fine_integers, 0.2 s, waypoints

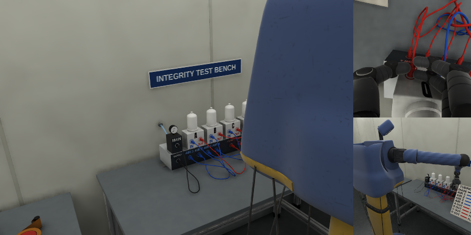R 743 -601 142, 9 0 -100, 3 100 0, 4, tips 0 -15 159, 15 11 159, -15 13 161. Base. Camera -361 719 799, 79 -52 -32, -57 -82 -6
74309,-60116,14192,430,30527,51,376,0,-1456,15879,1517,1078,15932,-1517,1262,16062,0,0,0

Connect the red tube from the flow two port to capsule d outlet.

74111,-60058,14243,434,30503,63,0,0,434,14575,1517,-370,15141,-1517,-540,15042,14,-5,8
